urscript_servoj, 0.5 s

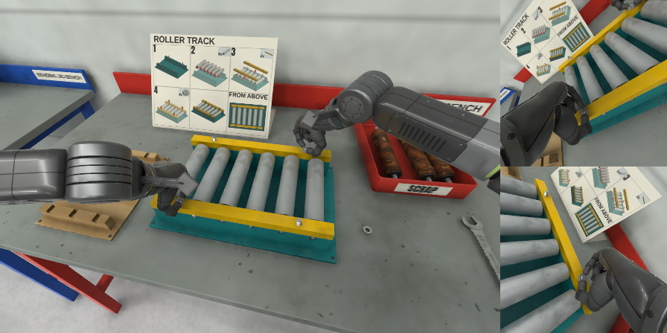R joints 97 22 -86 75 77 -58 18, 636 -20 70, 0 0 -100, 78 62 0, 4, tips 18 33 106, 18 60 108, 6 44 66, -10 40 59, -21 39 54. L joints 121 68 -112 139 58 -73 79, 419 238 69, 0 0 -100, -100 -4 0, 5, tips 18 -32 106, 18 -60 108, 7 -44 67, -10 -41 59, -21 -39 54. Torso joints 191. Base. Camera 155 19 469, 70 16 -70, 20 -98 -3
servoj([1.6971, 0.3825, -1.4943, 1.3118, 1.3469, -1.0059, 0.3076]) # right
rq_move(244) # right
set_thumb([0.018, 0.033, 0.106]) # right
set_index([0.018, 0.060, 0.108]) # right
set_middle([0.006, 0.044, 0.066]) # right
set_ring([-0.010, 0.040, 0.059]) # right
set_little([-0.021, 0.039, 0.054]) # right
servoj([2.1063, 1.1868, -1.9528, 2.4202, 1.0102, -1.2798, 1.3781]) # left
rq_move(243) # left
set_thumb([0.018, -0.032, 0.106]) # left
set_index([0.018, -0.060, 0.108]) # left
set_middle([0.007, -0.044, 0.067]) # left
set_ring([-0.010, -0.041, 0.059]) # left
set_little([-0.021, -0.039, 0.054]) # left
set_torso([0.191])
set_base([0.000, 0.000, 0.0000])

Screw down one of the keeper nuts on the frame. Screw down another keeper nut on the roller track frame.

servoj([1.7539, 0.2956, -1.5924, 1.3878, 1.0225, -1.2630, 1.1527]) # right
rq_move(255) # right
set_thumb([0.018, 0.036, 0.103]) # right
set_index([0.020, 0.052, 0.105]) # right
set_middle([0.006, 0.045, 0.063]) # right
set_ring([-0.010, 0.041, 0.057]) # right
set_little([-0.021, 0.040, 0.052]) # right
servoj([2.0913, 1.3282, -1.9432, 2.2763, 1.3699, -0.9051, 0.4348]) # left
rq_move(255) # left
set_thumb([0.018, -0.038, 0.104]) # left
set_index([0.020, -0.053, 0.105]) # left
set_middle([0.007, -0.044, 0.063]) # left
set_ring([-0.010, -0.042, 0.057]) # left
set_little([-0.021, -0.041, 0.051]) # left
set_base([0.000, 0.000, 0.0001])
